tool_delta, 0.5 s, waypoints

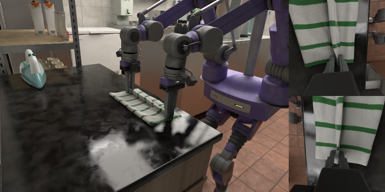R -53 326 770, 0 100 0, -81 0 -58, 12. L 101 325 564, -1 100 -1, 81 1 58, 12. Camera 1140, 2 42 91, 100 -4 0

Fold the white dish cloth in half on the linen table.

R502495501501500500513 L499505502499500500513
